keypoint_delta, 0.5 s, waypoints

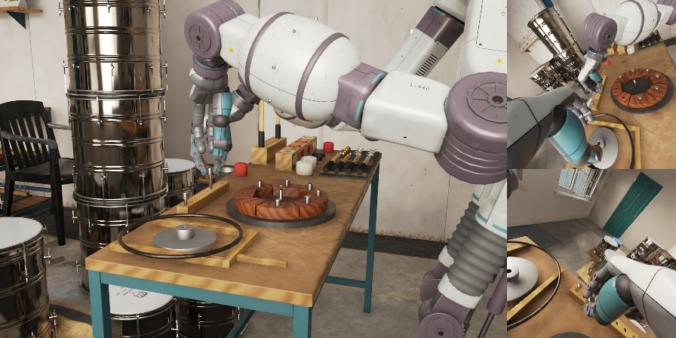R -105 269 1209, -1 100 0, -98 -1 19, 4, tips 21 44 153, 33 71 155, 9 66 154. L -80 175 972, 0 100 0, 33 0 -94, 50, tips 21 -23 153, 29 -93 154, 6 -93 154. Camera 390, 0 22 98, 100 -1 0

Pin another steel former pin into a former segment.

R580502474497499502506499500t502512497i498491497m500496499 L500500500501500496498500504t500500500i500501500m500500500
